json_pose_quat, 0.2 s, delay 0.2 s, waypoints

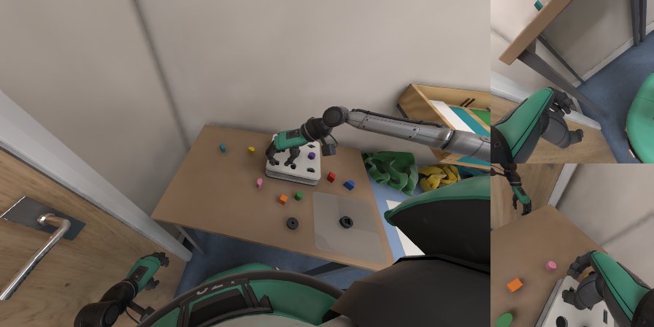R 416 -249 913, 1 1 -100, 47 88 1, 30, tips 15 24 125, 24 69 125, 6 69 125, -10 41 65, -22 39 59. L 245 238 644, 0 1 -100, -88 47 1, 40, tips 15 -19 125, 21 -74 125, 4 -74 125, -12 -75 122, -27 -77 109. Base. Camera 105 -22 1352, 60 -19 -78, -28 -96 2
{"right": {"position": [0.416, -0.249, 0.913], "rotation": [0.002, 0.240, 0.971, 0.003], "gripper": 0.030, "thumb": [0.015, 0.024, 0.125], "index": [0.024, 0.069, 0.125], "middle": [0.006, 0.069, 0.125], "ring": [-0.010, 0.041, 0.065], "little": [-0.022, 0.039, 0.059]}, "left": {"position": [0.245, 0.238, 0.644], "rotation": [0.001, -0.514, 0.858, 0.005], "gripper": 0.040, "thumb": [0.015, -0.019, 0.125], "index": [0.021, -0.074, 0.125], "middle": [0.004, -0.074, 0.125], "ring": [-0.012, -0.075, 0.122], "little": [-0.027, -0.077, 0.109]}, "base": [0.000, 0.000, 0.000]}

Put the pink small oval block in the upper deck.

{"right": {"position": [0.408, -0.202, 0.892], "rotation": [0.002, 0.267, 0.964, 0.001], "thumb": [0.014, 0.025, 0.124], "ring": [-0.010, 0.041, 0.066], "little": [-0.021, 0.039, 0.059]}, "left": {"position": [0.245, 0.238, 0.645], "rotation": [0.002, -0.515, 0.857, 0.005], "thumb": [0.015, -0.019, 0.124], "index": [0.021, -0.075, 0.125], "middle": [0.004, -0.075, 0.125]}}
